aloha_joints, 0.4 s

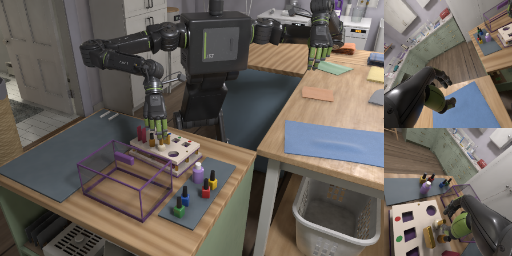R joints 57 80 -63 127 51 -67 59, 434 -330 133, 1 1 -100, 99 -11 1, 24, tips 15 28 124, 24 66 125, 6 67 126, -10 39 65, -22 40 58. L joints 78 68 -41 124 89 -91 29, 400 249 325, 1 0 -100, -91 42 -1, 32, tips 15 -23 124, 24 -70 125, 7 -70 125, -10 -41 66, -21 -39 60. Torso joints 471. Base. Camera 1366 -479 698, -83 23 -50, 26 96 1
[1.354, 1.187, -0.719, 2.173, 1.545, -1.585, 0.504, 0.33, 0.015, -0.023, 0.124, 0.024, -0.070, 0.125, 0.007, -0.070, 0.125, -0.010, -0.041, 0.066, -0.021, -0.039, 0.060, 0.998, 1.397, -1.101, 2.212, 0.892, -1.164, 1.031, 0.25, 0.015, 0.028, 0.124, 0.024, 0.066, 0.125, 0.006, 0.067, 0.126, -0.010, 0.039, 0.065, -0.022, 0.040, 0.058, 0.471, 0.000, 0.000, 0.000]

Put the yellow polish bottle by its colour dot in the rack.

[1.354, 1.187, -0.719, 2.173, 1.545, -1.585, 0.504, 0.34, 0.015, -0.023, 0.124, 0.024, -0.070, 0.125, 0.007, -0.070, 0.125, -0.010, -0.041, 0.066, -0.021, -0.039, 0.060, 1.029, 1.398, -1.073, 2.219, 0.940, -1.203, 1.009, 0.25, 0.015, 0.028, 0.124, 0.024, 0.067, 0.126, 0.006, 0.066, 0.126, -0.010, 0.040, 0.066, -0.021, 0.039, 0.060, 0.471, 0.000, 0.000, 0.000]
